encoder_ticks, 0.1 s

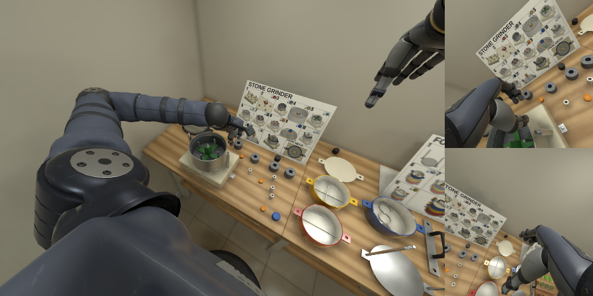R joints 105 15 -72 91 -111 102 -110, 550 3 517, 0 0 -100, 100 0 0, 96, tips 15 -12 123, 21 106 124, 4 106 125, -13 107 122, -28 104 102. L joints 52 71 -68 125 37 -69 70, 480 298 203, 0 0 -100, -99 -15 0, 31, tips 15 -24 125, 23 -70 126, 6 -70 125, -10 -40 66, -21 -39 60. Torso joints 803. Base. Head 40 52. Camera 108 49 708, 48 40 -78, 64 -77 0
3246,2221,1229,3079,782,3203,796,96,15,-12,123,21,106,124,4,106,125,-13,107,122,-28,104,102,2638,2854,1271,3472,2474,1260,2841,31,15,-24,125,23,-70,126,6,-70,125,-10,-40,66,-21,-39,60,803,0,0,2048,2503,2635

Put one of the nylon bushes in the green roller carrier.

3246,2221,1229,3080,782,3203,796,96,15,-12,123,21,106,124,4,106,125,-13,107,122,-28,104,102,2669,2764,1244,3459,2445,1182,2891,32,15,-23,125,23,-70,126,6,-71,126,-10,-40,67,-21,-39,60,804,0,0,2048,2503,2635
